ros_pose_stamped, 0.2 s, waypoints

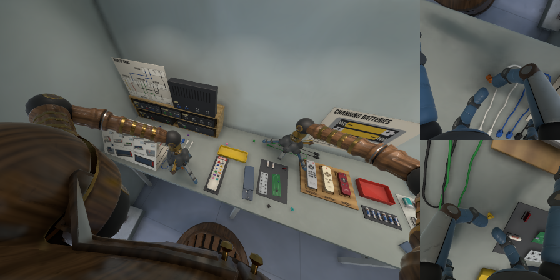R 740 -256 40, 0 1 -100, -90 44 0, 17, tips 0 -19 163, 144 0 159, 0 18 163, -146 0 158. L 442 341 30, 0 0 -100, -88 47 0, 17, tips 0 18 163, 146 0 157, 0 -18 163, -145 0 158. Base. Head 20 52. Camera 108 27 839, 58 21 -79, 34 -94 0
right_pose: {position: {x: 0.7402, y: -0.2560, z: 0.0396}, orientation: {x: -0.527, y: 0.850, z: 0.003, w: 0.002}}
right_gripper: {position: 0.0173}
right_thumb: {thumb_x: 0.0000, thumb_y: -0.0187, thumb_z: 0.1630}
right_index: {index_x: 0.1444, index_y: -0.0002, index_z: 0.1591}
right_middle: {middle_x: 0.0004, middle_y: 0.0182, middle_z: 0.1626}
right_ring: {ring_x: -0.1458, ring_y: 0.0001, ring_z: 0.1576}
left_pose: {position: {x: 0.4416, y: 0.3406, z: 0.0302}, orientation: {x: 0.515, y: -0.857, z: -0.001, w: 0.001}}
left_gripper: {position: 0.0172}
left_thumb: {thumb_x: 0.0000, thumb_y: 0.0185, thumb_z: 0.1633}
left_index: {index_x: 0.1459, index_y: 0.0000, index_z: 0.1574}
left_middle: {middle_x: -0.0003, middle_y: -0.0183, middle_z: 0.1633}
left_ring: {ring_x: -0.1455, ring_y: 0.0000, ring_z: 0.1579}
base: {forward: 0.0000, left: 0.0000, turn_left: 0.000}
head: {pan: 0.349, tilt: 0.900}

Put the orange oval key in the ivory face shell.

right_pose: {position: {x: 0.7401, y: -0.2560, z: 0.0397}, orientation: {x: -0.527, y: 0.850, z: 0.004, w: 0.002}}
right_gripper: {position: 0.0170}
right_thumb: {thumb_x: 0.0000, thumb_y: -0.0187, thumb_z: 0.1629}
right_index: {index_x: 0.1461, index_y: -0.0002, index_z: 0.1581}
right_middle: {middle_x: 0.0004, middle_y: 0.0183, middle_z: 0.1626}
right_ring: {ring_x: -0.1457, ring_y: 0.0001, ring_z: 0.1577}
left_pose: {position: {x: 0.4413, y: 0.3417, z: 0.0224}, orientation: {x: 0.515, y: -0.857, z: -0.001, w: 0.000}}
left_gripper: {position: 0.0173}
left_index: {index_x: 0.1458, index_y: 0.0000, index_z: 0.1581}
left_middle: {middle_x: -0.0003, middle_y: -0.0185, middle_z: 0.1632}
left_ring: {ring_x: -0.1449, ring_y: 0.0000, ring_z: 0.1580}
head: {pan: 0.347, tilt: 0.900}
